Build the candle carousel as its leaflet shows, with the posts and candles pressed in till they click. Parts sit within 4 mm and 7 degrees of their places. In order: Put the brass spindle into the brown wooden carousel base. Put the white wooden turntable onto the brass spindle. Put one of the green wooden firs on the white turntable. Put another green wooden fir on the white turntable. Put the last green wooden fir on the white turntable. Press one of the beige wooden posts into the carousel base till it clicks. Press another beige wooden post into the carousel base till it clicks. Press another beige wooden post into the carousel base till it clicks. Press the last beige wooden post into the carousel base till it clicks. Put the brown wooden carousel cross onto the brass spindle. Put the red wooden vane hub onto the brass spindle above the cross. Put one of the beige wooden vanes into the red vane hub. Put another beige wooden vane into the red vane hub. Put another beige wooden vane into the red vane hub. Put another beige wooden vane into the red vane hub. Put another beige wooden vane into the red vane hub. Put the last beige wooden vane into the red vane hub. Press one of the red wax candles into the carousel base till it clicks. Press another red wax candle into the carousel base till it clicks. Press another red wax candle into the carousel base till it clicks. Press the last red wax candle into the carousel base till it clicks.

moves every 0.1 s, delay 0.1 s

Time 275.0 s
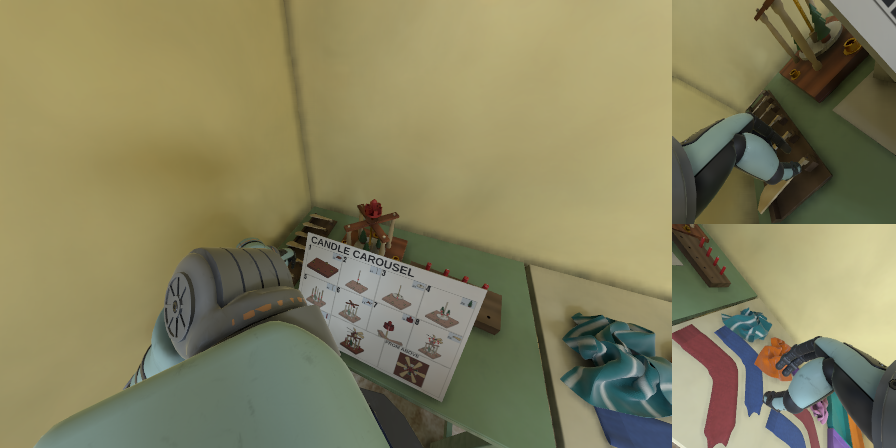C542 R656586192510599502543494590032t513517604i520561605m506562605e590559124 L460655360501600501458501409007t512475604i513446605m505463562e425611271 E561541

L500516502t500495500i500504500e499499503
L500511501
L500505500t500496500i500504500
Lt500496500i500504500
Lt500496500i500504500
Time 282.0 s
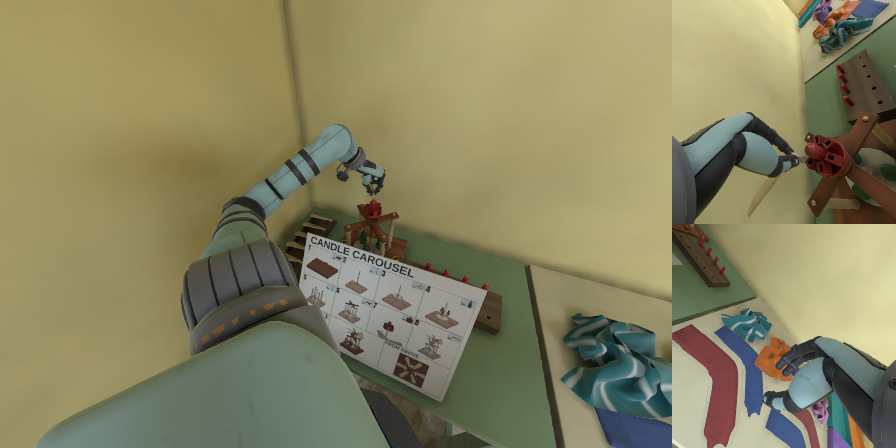C542 R656586192510599502543494590032t513517604i520561605m506562605e590559123 L527600390506599513401507489000t514467604i515454605m505462552e447581345 E561541

L499506499
L499505499
L499504499
L499502499
hold
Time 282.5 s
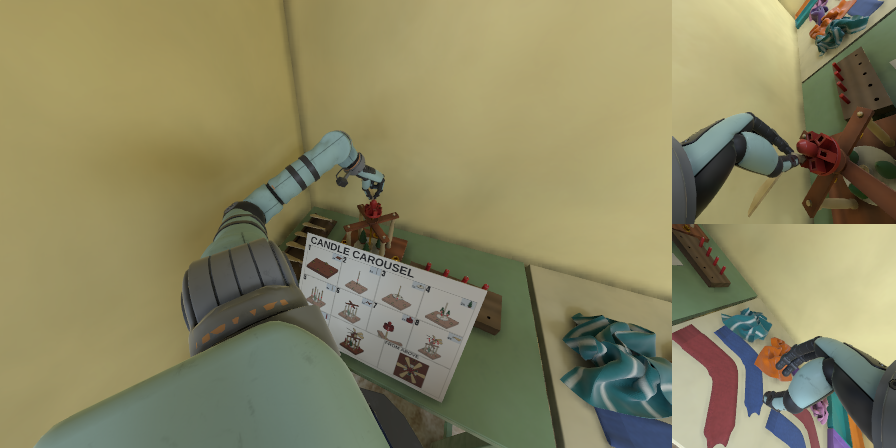C542 R656586192510599502543494590032t513517604i520561605m506562605e590559123 L527603390506599514401507490000t514467604i515454605m505462552e447584344 E561541

hold
hold
hold
L500501500500501500500
L500503500500502499500
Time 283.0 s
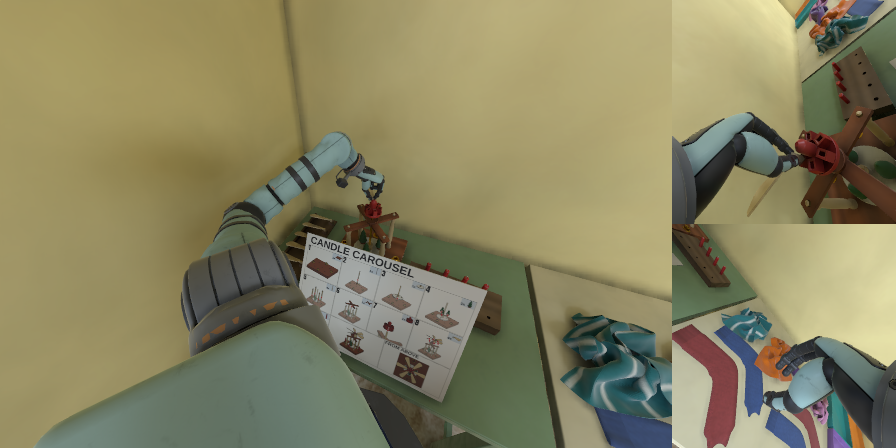C542 R656586192510599502543494590032t513517604i520561605m506562605e590559123 L527604390506599514401507490000t514467604i515454605m505462552e447584344 E561541

L499504500500503499500
L499504500500503499500
hold
L499499499
hold
